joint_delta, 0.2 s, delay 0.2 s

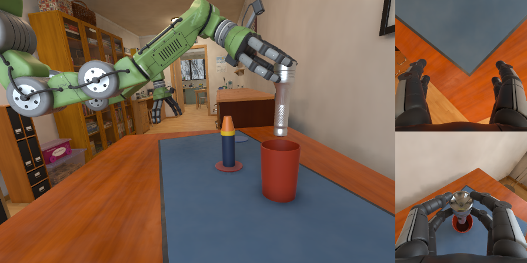R joints 34 21 67 36 118 94 -84, 551 -683 306, 20 -79 -58, -97 -24 -1, 31, tips 18 -23 146, 18 24 146, -18 24 146, -18 -23 146. L joints -22 49 -2 76 121 152 150, 622 -38 131, 11 -12 -99, -98 -18 -8, 126, tips 18 74 147, 18 -74 147, -18 -74 147, -18 74 147. Torso joints 637. Camera 128 -907 293, 60 76 -25, 77 -63 -7

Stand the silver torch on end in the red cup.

R500491497506503492508485t500527488i501461480m501460480r501538481
